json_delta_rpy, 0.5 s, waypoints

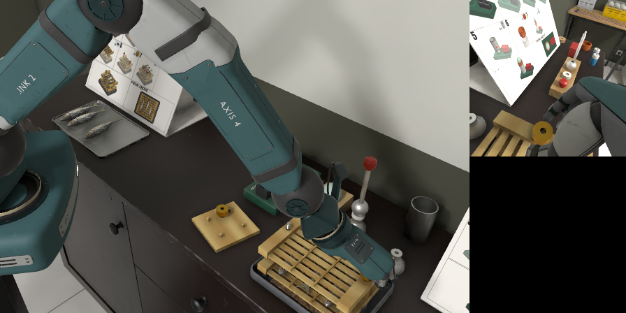R 652 -137 964, 29 37 -88, 61 -78 -12, 23, tips 15 20 124, 15 73 126, 6 43 74. Base. Camera 343 -625 1597, 12 79 -60, 99 -15 1

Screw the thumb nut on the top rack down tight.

{"arm": {"position": {"x": 2.2, "y": 0.3, "z": 1.2}, "rotation": {"roll": -11.5, "pitch": 15.2, "yaw": 24.5}, "grip": 0.25, "thumb": {"thumb_x": 0.1, "thumb_y": -0.2, "thumb_z": 0.0}, "index": {"index_x": 0.0, "index_y": -0.6, "index_z": 0.0}, "middle": {"middle_x": 0.0, "middle_y": 0.0, "middle_z": -0.3}}, "base": {"forward": -0.1, "left": 0.0, "turn_left": 0.0}}
